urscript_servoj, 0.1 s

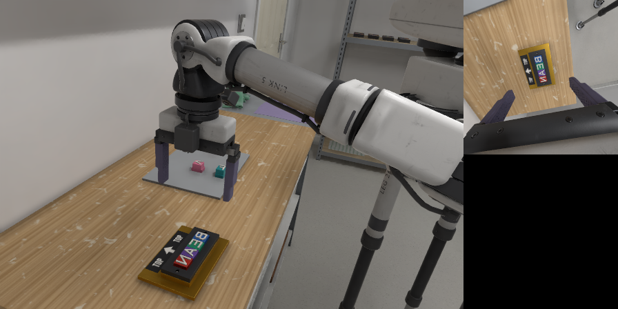R joints -56 107 74 105 69 100 74, 695 4 173, 0 0 -100, -80 60 0, 110. Torso joints 586. Camera 793 485 463, -28 -86 -43, -96 27 9
servoj([-0.9861, 1.8752, 1.2994, 1.8368, 1.2024, 1.7416, 1.2859])
rq_move(1)
set_torso([0.586])

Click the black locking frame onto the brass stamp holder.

halt
